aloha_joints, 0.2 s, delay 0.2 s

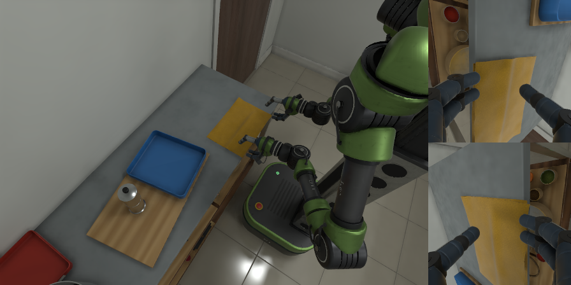R joints -69 -38 120 -84 -68 -85, 329 -101 66, 67 -1 -75, -75 0 -67, 50, tips 0 -34 146, 12 33 147, -12 33 147. L joints -55 -45 122 -89 -54 -80, 330 151 64, 66 0 -75, 75 1 66, 50, tips 0 34 146, 12 -33 147, -12 -33 147. Torso joints 606. Base. Camera 184 694 978, 26 -45 -85, -84 -55 4
[-0.962, -0.791, 2.136, -1.549, -0.949, -1.393, 0.39, 0.000, 0.034, 0.146, 0.012, -0.033, 0.147, -0.012, -0.033, 0.147, -1.198, -0.670, 2.100, -1.471, -1.190, -1.479, 0.40, 0.000, -0.034, 0.146, 0.012, 0.033, 0.147, -0.012, 0.033, 0.147, 0.606, 0.000, 0.000, 0.000]

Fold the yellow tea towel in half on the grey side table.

[-0.792, -0.758, 2.259, -1.257, -0.911, -1.618, 0.59, 0.000, 0.048, 0.146, 0.012, -0.047, 0.147, -0.012, -0.046, 0.147, -0.985, -0.655, 2.219, -1.262, -1.001, -1.730, 0.59, 0.000, -0.048, 0.146, 0.012, 0.047, 0.147, -0.012, 0.046, 0.147, 0.606, 0.000, 0.000, 0.000]
